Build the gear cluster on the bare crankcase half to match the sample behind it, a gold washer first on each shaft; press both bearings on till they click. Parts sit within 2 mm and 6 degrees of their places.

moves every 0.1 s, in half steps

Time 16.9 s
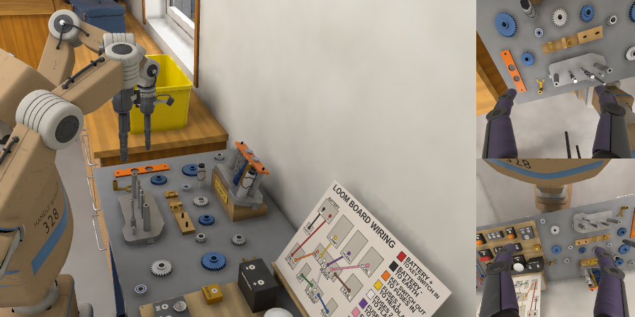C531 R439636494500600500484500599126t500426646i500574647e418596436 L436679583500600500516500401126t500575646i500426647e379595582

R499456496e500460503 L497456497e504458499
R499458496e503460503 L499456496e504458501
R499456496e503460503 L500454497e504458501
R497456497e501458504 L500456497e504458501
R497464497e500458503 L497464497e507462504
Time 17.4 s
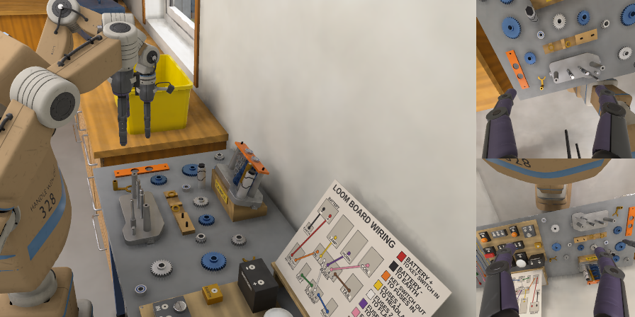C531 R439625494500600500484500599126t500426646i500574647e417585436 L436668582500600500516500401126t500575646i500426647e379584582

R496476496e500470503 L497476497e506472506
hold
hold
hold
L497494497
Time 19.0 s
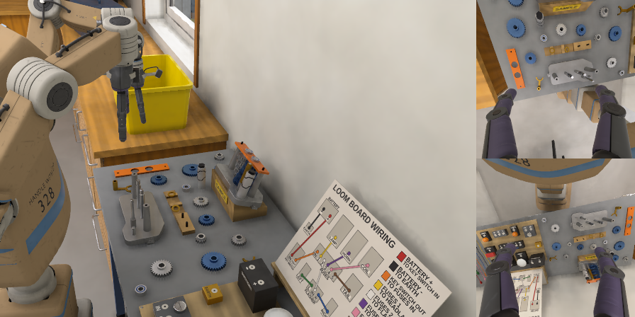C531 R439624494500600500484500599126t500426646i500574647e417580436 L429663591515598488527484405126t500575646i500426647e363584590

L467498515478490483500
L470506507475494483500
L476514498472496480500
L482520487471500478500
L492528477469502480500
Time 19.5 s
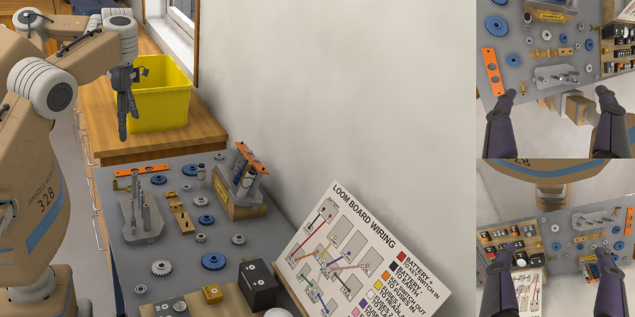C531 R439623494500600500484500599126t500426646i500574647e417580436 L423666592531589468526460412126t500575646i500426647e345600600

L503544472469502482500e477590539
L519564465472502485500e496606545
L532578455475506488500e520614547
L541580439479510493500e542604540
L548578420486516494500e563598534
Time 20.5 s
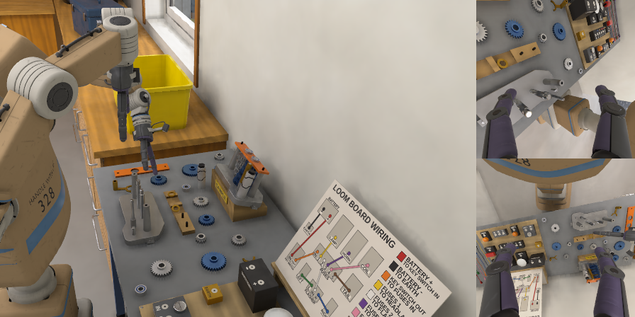C531 R439623494500600500484500599126t500426646i500574647e417580436 L442699556524576440492440420126t500575646i500426647e370640614

L518532447530532496500e594482488
L515526466535530496500e588464482
L514520486540526495500e578450477
L514516503541524494500e567448474
L514508517540520492500e554448473
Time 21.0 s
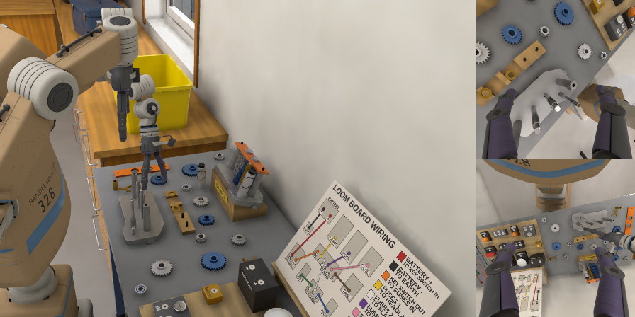C531 R439623494500600500484500599126t500426646i500574647e417580436 L446706553515592463469469410126t500575646i500426647e391631609

L514502526538516494500e546444470
L512498533535514494500e534446472
L511494534531510495500e526454475
L509490530526508495500e519462479
L507490524521504496500e514472483
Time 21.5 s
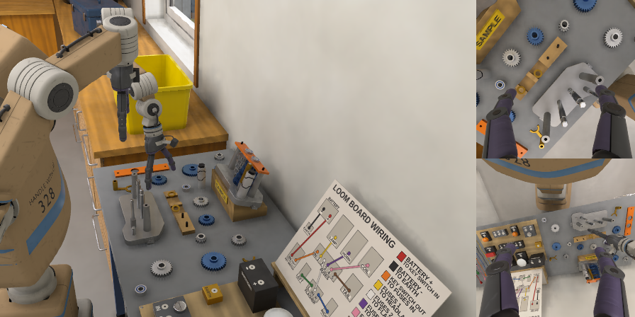C531 R439623494500600500484500599126t500426646i500574647e417580436 L450706562517598487459495409126t500575646i500426647e399618603

L503492517514504497500e510480487
L500494508509502497500
hold
hold
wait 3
L499494496
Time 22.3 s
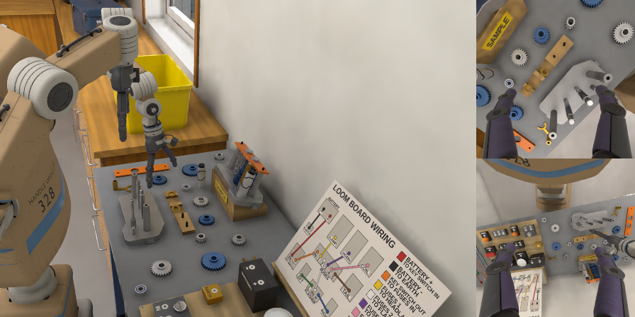C531 R439623494500600500484500599126t500426646i500574647e417580436 L450705564518598492458500409126t500575646i500426647e400616602

L497494494
hold
hold
hold
B500503501
B502511505
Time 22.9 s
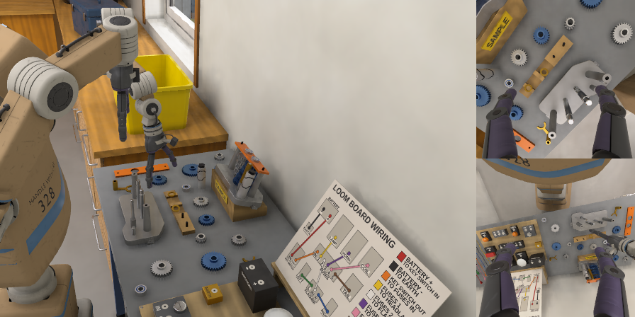C531 R439623494500600500484500599126t500426646i500574647e417580436 L450705564518598492458500409126t500575646i500426647e400615602

B504523511
B506535517
B507545521
B508556526
B509561529
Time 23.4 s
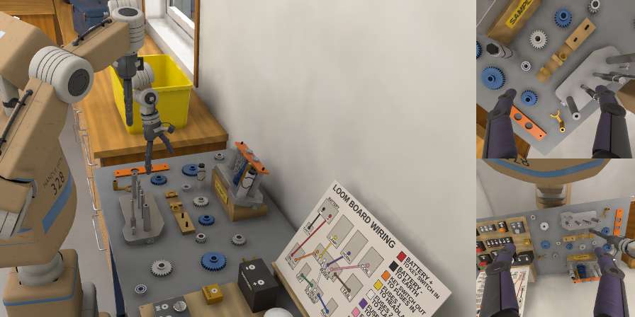C531 R437624518500600500478500598126t500426646i500574647e419580459 L444705588519598493464500407126t500575646i500426647e391615623

L496496498500500500500 B510565531
B510568532
B510567531
B510565530
B509559527
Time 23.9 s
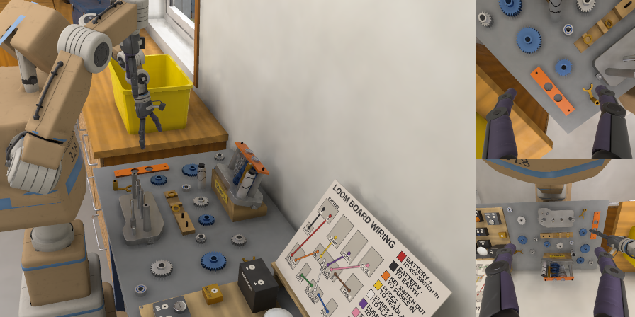C531 R430623559500600500467500595126t500426646i500574647e418580498 L429705629519598495474500403126t500575646i500426647e373615658

B507549523
B506540519
B505528513
B502514507
hold
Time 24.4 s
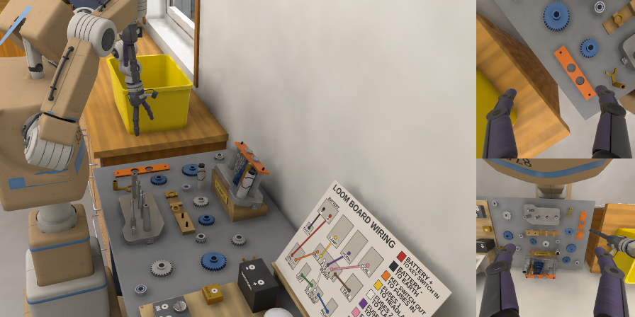C531 R424623581500600499462501592126t500426646i500574647e416579518 L419705651520598496480500402126t500575646i500426647e363615675

hold
hold
hold
hold
hold
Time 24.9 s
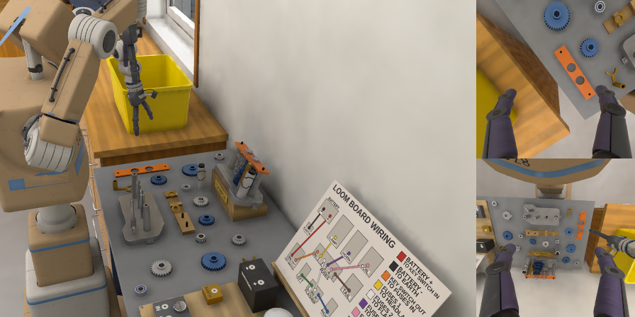C531 R424624581500600500462500592126t500426646i500574647e416580519 L419705651520598496480500402126t500575646i500426647e361615676

hold
R499498494
E490502
E465507
E430514
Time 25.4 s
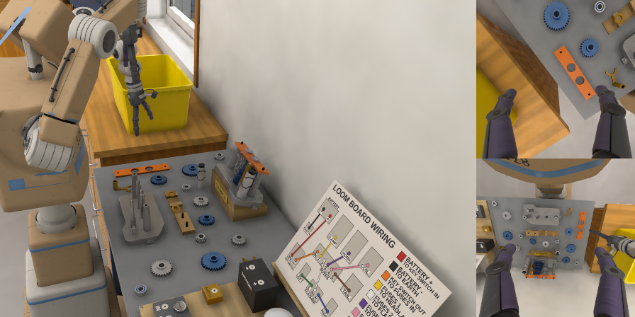C531 R424624580500600500462500592126t500426646i500574647e416580519 L419705650520598496480500402126t500575646i500426647e362615676

E399520
E384523
E388522
E414517
hold
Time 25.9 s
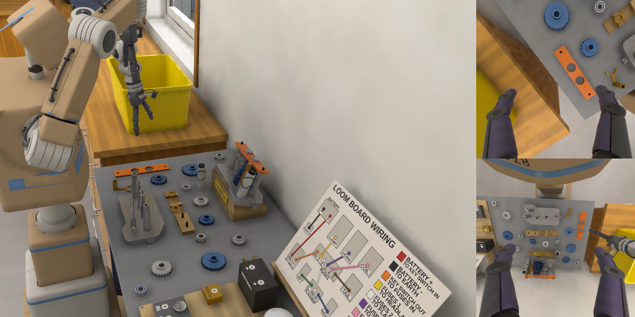C531 R424624580500600500462500592126t500426646i500574647e416580519 L419705650520598496480500402126t500575646i500426647e362615676

hold
hold
hold
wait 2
R498498495
R498498495500516500500t500509500i500491500 L500496489t500491500i500510500
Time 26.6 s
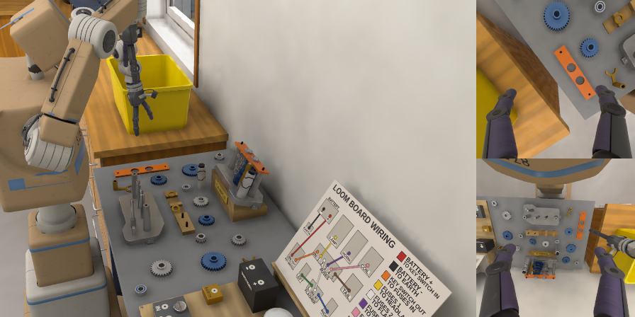C531 R424624580500600500462500592126t500426646i500574647e416580519 L419705650520598496480500402126t500575646i500426647e362615676

R498498495500556500500t500512500i500488500e506506507 L506492470t500488500i500512500
R498498495500592500500t500511500i500489500e505504504 L512488444t500489500i500511500
R500498496500608500500t500508499i500490499 L520486420t500492500i500511500
R500498496500610500500t500506500i500489500 L522486410t500494500i500511500
R498498495500610500500t500505500i500489500 L520492415t500495500i500511500
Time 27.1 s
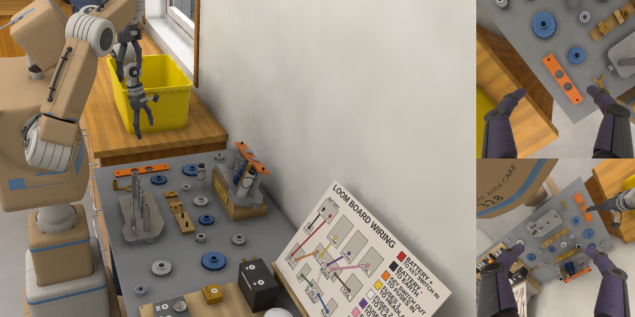C531 R424624580499600499535501594099t500441646i500556647e414579518 L423703636520598496480500402098t500559647i500444647e373611670

R497498497501608498500t500506500i500488500 L513500438t500494500i500511500
R497498497501610498500t500507500i500489500 L506508464t500493500i500511500
R496498498501610498500t500508500i500489500 L502512486t500492500i500511500
R499498497501608498500t500508500i500488500 Lt500492500i500511500
R499498497501608498500t500508500i500488500 L499500497t500492500i500512500
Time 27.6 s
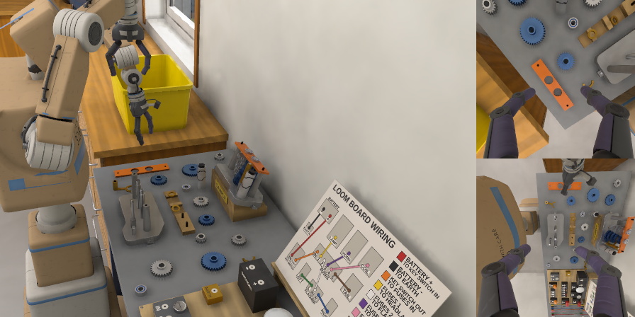C531 R424624580499600499597501523072t500452646i500540647e409576516 L426705628520598496480500402072t500548646i500460647e380612666

R498496495503610499500t500508500i500488500 Lt500492500i500512500
R498496495501610498500t500508500i500495500 Lt500492500i500505500
R498498495501610498500t500510500i500495500 Lt500491500i500506500
R497498497500610500500t500512500i500497500 Lt500488500
R497498497500608500500t500501499i500497499 Lt500498499i500504499
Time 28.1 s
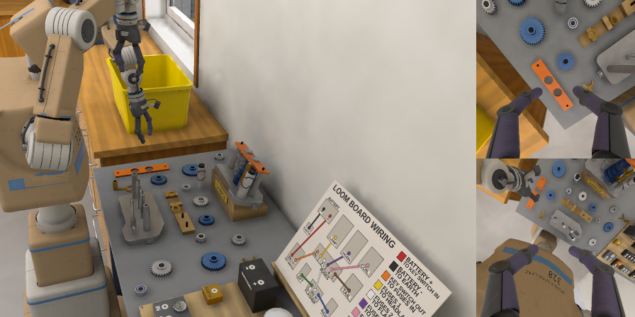C531 R424624580500600500573501432046t500466646i500529647e405575515 L425705628520598496480500402047t500535647i500471647e380612666

R502506494500598500500t500508498i500485496 Lt500491498i500515496
R509528493500566500500t500502499i500497499 Lt500497499i500503499
R517550490500540500500t500512498i500488497 Lt500489498i500512497
R525570487500534500500t500500501i500505502 Lt500499501i500493502
R529578486502534501500t500500501i500506502 Lt500500501
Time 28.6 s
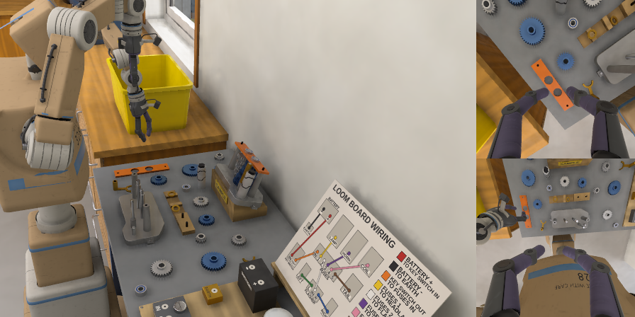C531 R427631580499600500527501404028t500474644i500519644e407575515 L425705628520598496480500402028t500526645i500481645e380612666

R531582487501536503500
R531584487501536503500
R529584488502536501500
R529584488502536501500
R528584485502538501500
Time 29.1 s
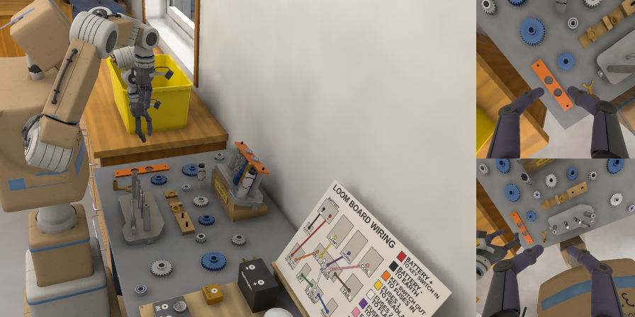C531 R436656577497600502491502400038t500472646i500526647e420579514 L426705628520598496480500402037t500527646i500473647e380612666

R529584486502536501500
R529588486504536502500
R531590487504538500500e551536508
R529588486504538500500
R529590486503538499500
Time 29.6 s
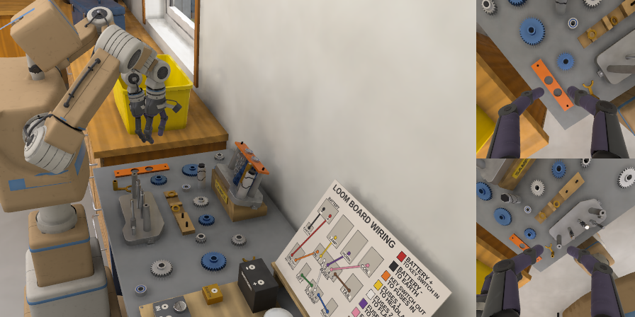C531 R444676575497600505462503408038t500472646i500527647e433587515 L426705628520598496480500402037t500527646i500473647e380612666

R529590488502536501500e559558509
R529596486504538502500e562568508
R531598487504538500500e557570508
R529598486503538499500e553578507
R529598488503536499500e550584505
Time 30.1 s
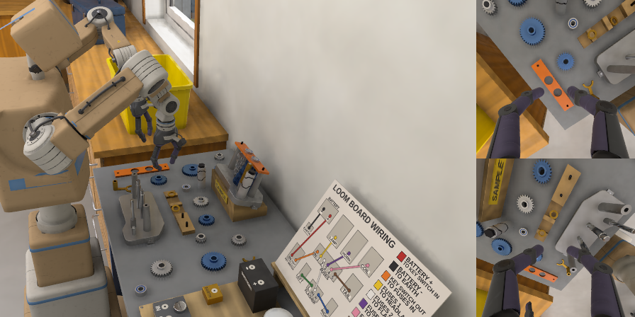C531 R452704572498600508431504427038t500472646i500527647e448603518 L426705628520598496480500402037t500527646i500473647e380612666

R529606488504538500500e545592506 L497498497
R529608488505536498500e542602502
R524606488503532497500e535604499
R519596491503524499500e524598499
R511578494503516499500e512572503
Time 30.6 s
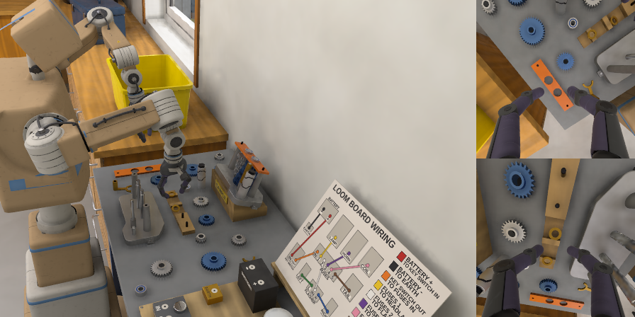C531 R459729570500600510414505449038t500472646i500527647e457628518 L426705627520598496480500402037t500527646i500473647e380612666

R506552496
R502528496
R499510497501502498500
R499502497
hold
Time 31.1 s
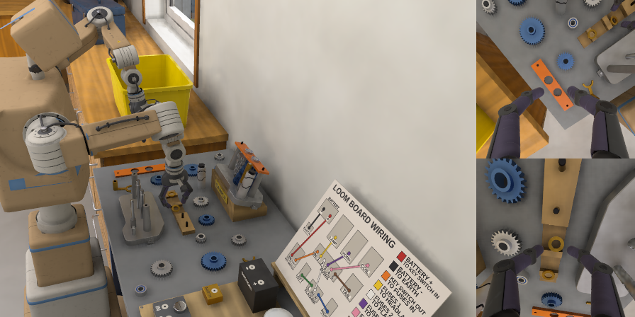C531 R460739570501599511411506454038t500472646i500527647e458635519 L425705627520598496480500402037t500527646i500473647e380612666

hold
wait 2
R497494497
L498498499
R497494497
hold
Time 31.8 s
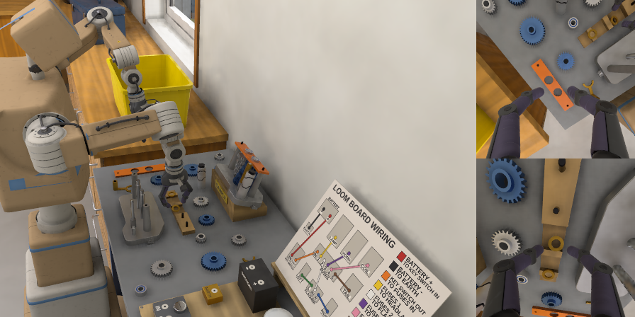C531 R460739570501599511411506454038t500472646i500527647e458634519 L425705628520598496480500402037t500527646i500473647e380612666

hold
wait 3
R499512497
R501524498500498500500
R501528498e499536502
R499522497e502536496
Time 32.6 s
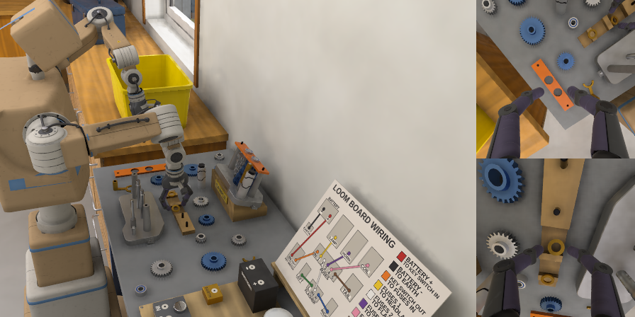C531 R460743570501599511412506453038t500472646i500527647e458638519 L425705628520598496480500402037t500527646i500473647e380612666

hold
R499502497
hold
hold
Rt500504500i500495500
hold
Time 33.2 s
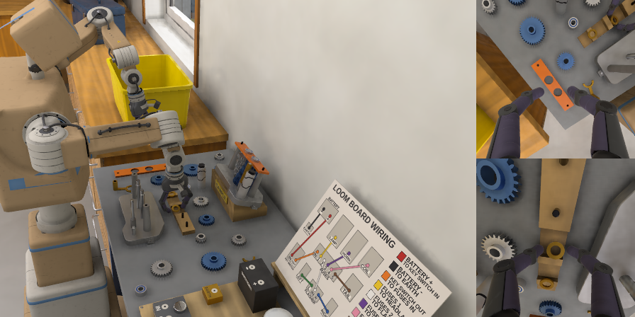C531 R460745570501599510412506453037t500473646i500526646e458641519 L425705628520598496480500402037t500527646i500473647e380612666

Rt500504500
Rt500501500i500499500
Rt500505499i500493498
hold
hold
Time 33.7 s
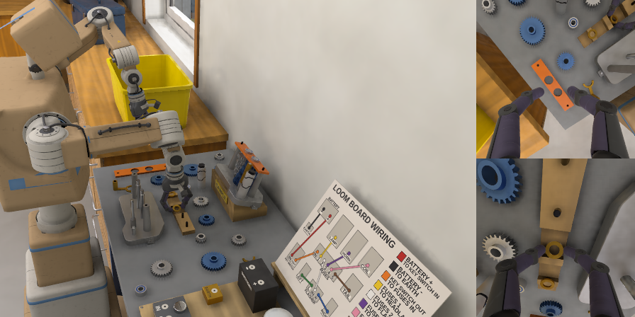C531 R461745570501599511412506453028t500475646i500519645e458641519 L425705628520598496480500402037t500527646i500473647e380612666

hold
Ri500497499
hold
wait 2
R497496497
R497484497
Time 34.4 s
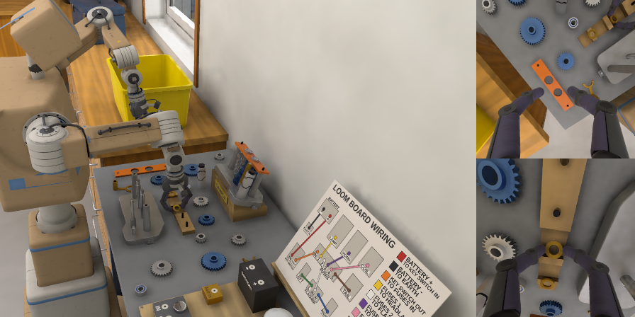C531 R460744570501599511412506453025t500477645i500518645e458641519 L425705628520598496480500402037t500527646i500473647e380612666

R497470497
R499460497t500505499i500495499
R499460497t500505499i500494499
R497472497t500501500i500500501
Rt500497502i500506503
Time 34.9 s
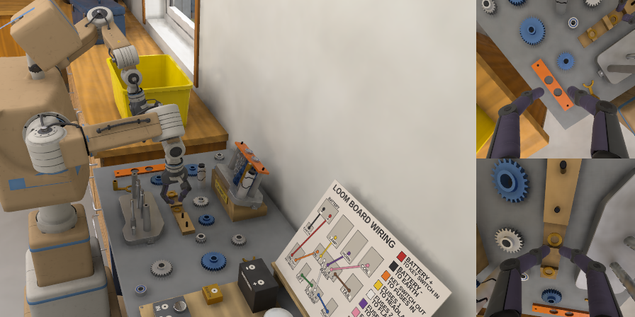C531 R460737570501599511412506453015t500482644i500514644e459635517 L425705628520598496480500402037t500527646i500473647e380612666

hold
hold
R499484497i500502500
R499470497
R499468497
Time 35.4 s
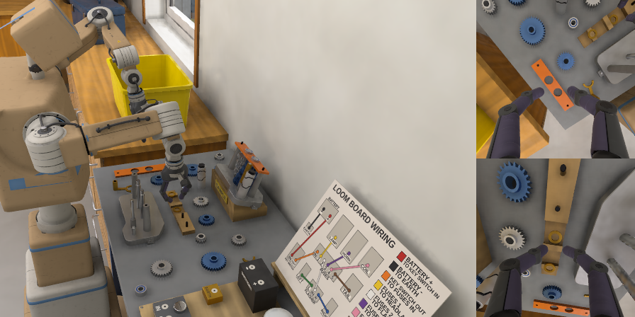C531 R460734570501599511412506453023t500479646i500519647e459633517 L425705628520598496480500402037t500527646i500473647e380612666

R500478496
R500488496
R499494497
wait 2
Ri500501500
Rt500492502i500508502
Rt500478505i500525505
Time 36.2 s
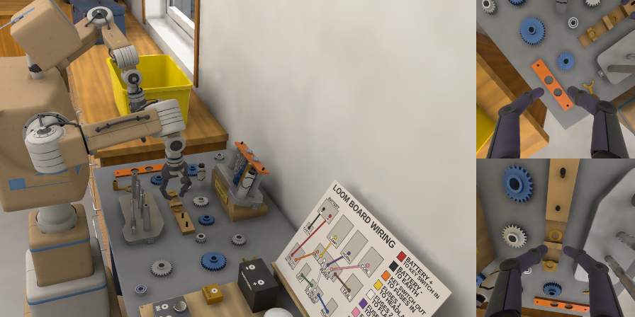C531 R460731570501599511412506453027t500478647i500521647e459631516 L425705628520598496480500402037t500527646i500473647e380612666

Rt500461503i500541503
Rt500459499i500541499
Rt500469495i500532495
Rt500483496
Rt500492497
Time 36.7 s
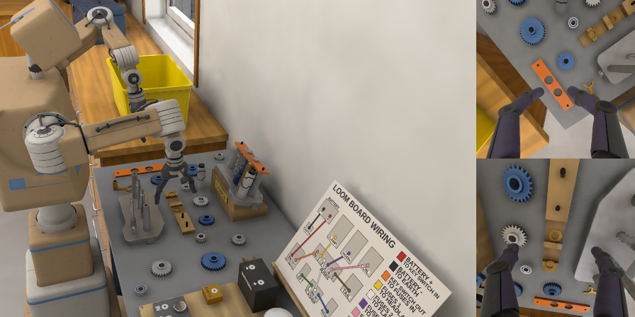C531 R460731570501599511412506453126t500428647i500571648e459631516 L425705628520598496480500402037t500527646i500473647e380612666

hold
R499496497501494498500t500505500i500495500
R499496497500456494500t500513500i500488500
R497498497499416491500t500513500i500488500
R497498497498392488500t500510499i500490499
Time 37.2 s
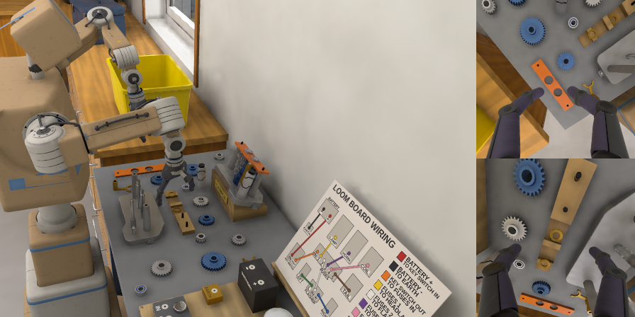C531 R460731570501599511429509430109t500437646i500562647e458629517 L425705628520598496480500402037t500527646i500473647e380612666

R499496497499388487500t500506500i500489500e496494505
R500496496499388487500t500505500i500489500
R500498496500388489500t500505500i500488500e500502500
R499498497498390488500t500506500i500489497e500502500
R499498497499390487500t500507500i500488493e503510499
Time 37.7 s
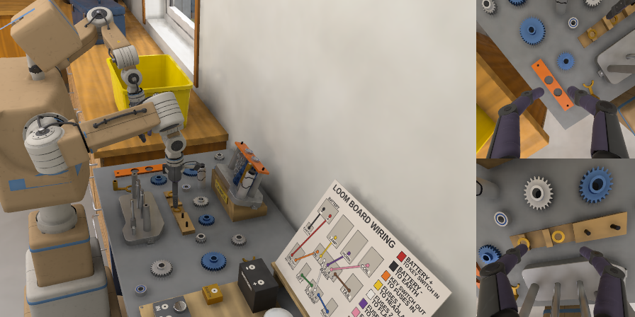C531 R460731570501599511521511403083t500446646i500546646e458628518 L425705628520598496480500402037t500527646i500473647e380612666

R499498497499388487500t500508500i500487487e499502502
R499498497499388487500t500508498i500488487e499502502
R499498497499386487500t500508495i500491491e503506497
R499496497500394489500t500508492i500497496
R499500497504422491500t500510489i500498499
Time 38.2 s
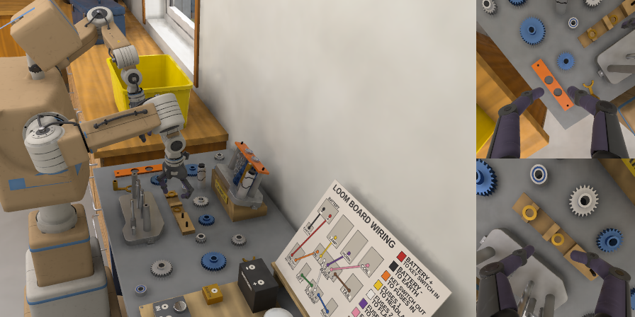C531 R460731570501599511593503463054t500459642i500529631e458628517 L425705628520598496480500402037t500527646i500473647e380611666

R501502498509448493500t500512488
R501506498514464497500t500509495i500497499
R503508499516466498500t500504503i500489496
R503512499515464500500t500495504i500500499
R503516499515464500500t500499497i500502501
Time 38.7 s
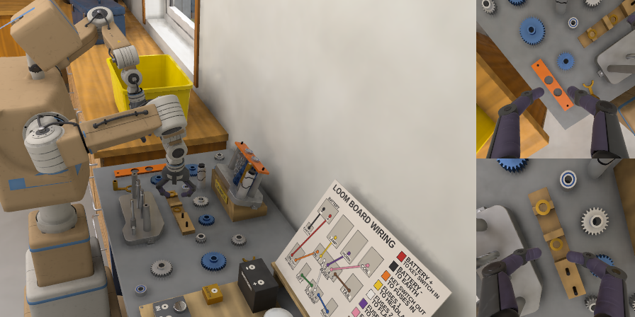C531 R461734570499598522600501502037t500469636i500523629e460628513 L425705628520598496480500402037t500527646i500473647e380612666

R503528499514466502500
R503538499514470502500t500503496
R503538499510480502500t500499499i500498499
R501530498504490500500t500507497i500490496
Rt500502499i500501500
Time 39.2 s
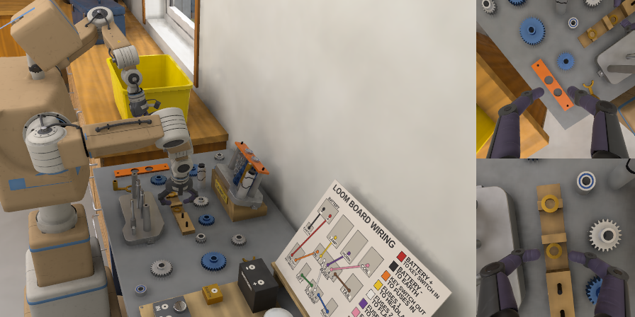C531 R462742571492595530597501524038t500470630i500525630e462635510 L426705628520598496480500402037t500527646i500473647e380612666

R497502497t500501500
hold
hold
hold
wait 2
R498510499t500502499i500498499
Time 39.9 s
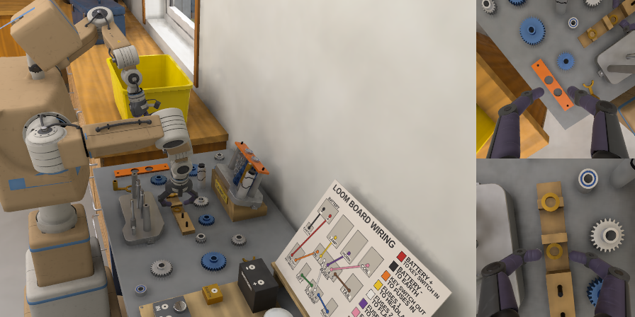C531 R462743571492595530597501524040t500472630i500528631e462636510 L425705628520598496480500402037t500527646i500473647e380612666

R498522499t500505499i500494498
R498524499t500502499i500497499
R499518497t500504499i500494498
Rt500499501i500502501
R499502497
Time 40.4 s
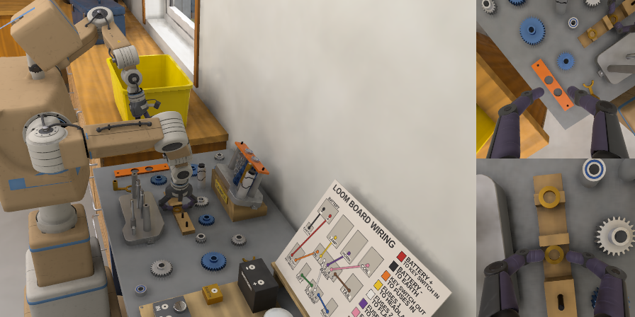C531 R462748571492595530597501524030t500476629i500523629e461639512 L425705628520598496480500402037t500527646i500473647e380612666

Ri500503502
hold
R497498497499500502500
Rt500499500i500501501
hold
Rt500506500i500496501
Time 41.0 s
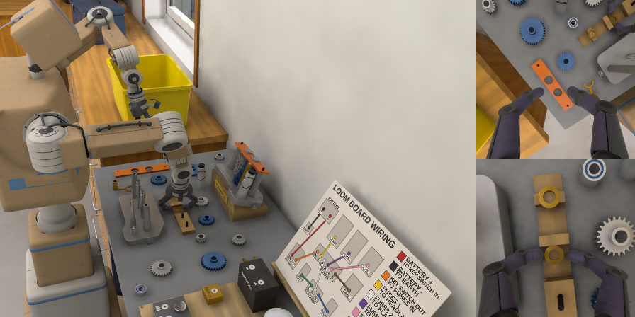C531 R462748571491595529597501524035t500474630i500525630e461639512 L425705628520598496480500402037t500527646i500473647e380612666

Rt500506500
R499500497i500495500
Rt500502500i500495500
Ri500495500
Rt500502500i500499501
Rt500499499i500498499
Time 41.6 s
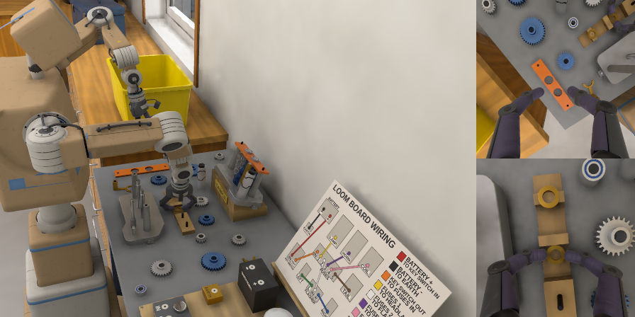C531 R462748571491595529597501524024t500480630i500520630e461639513 L425705628520598496480500402037t500527646i500473647e380612666

Rt500501498i500495498
hold
Rt500503499i500495499
Ri500496499
Rt500502500i500497500
Rt500503499i500496499
hold
Ri500495499
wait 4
R497494497
R497488497
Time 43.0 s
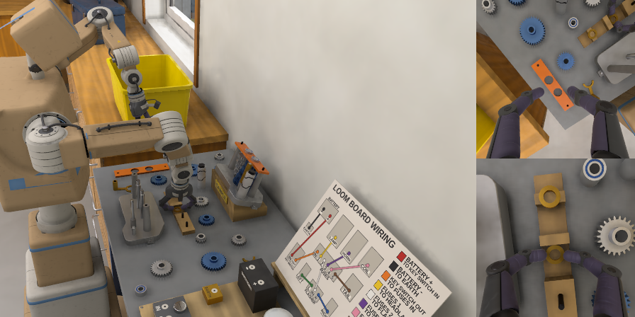C531 R461748571491595529597502524024t500479630i500519631e461639512 L425705628520598496480500402037t500527646i500473647e380612666

R498482499i500496498
R500480500t500502499i500497498
R499480497e499484502
R499480497e499482502
R499480497i500497499
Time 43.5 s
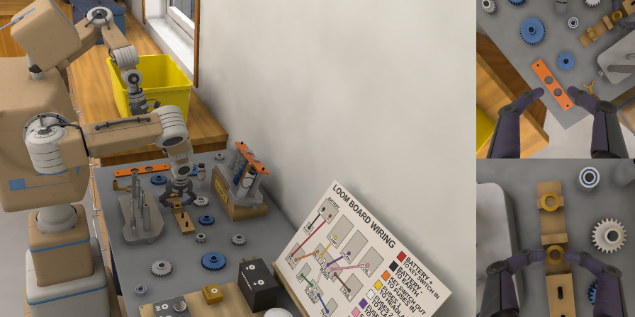C531 R462743571491595529597501524024t500479630i500519630e461635512 L425705628520598496480500402037t500527646i500473647e380612666

R499480497
R499482497
R499484497
R499490497
hold
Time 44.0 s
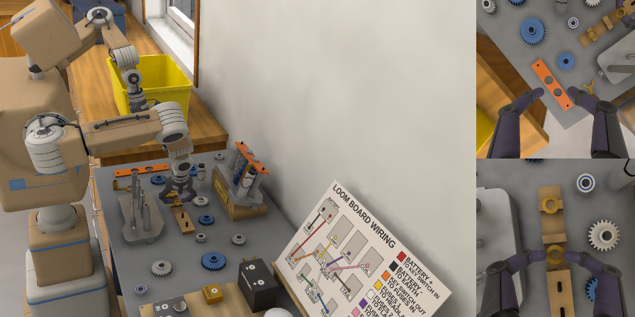C531 R462740571491595529597501524024t500479630i500519630e461632512 L425705628520598496480500402037t500527646i500473647e380612666

hold
hold
R492478494500502500500
R481456488500508500500
R467434476503516499500
R452422463502524501500
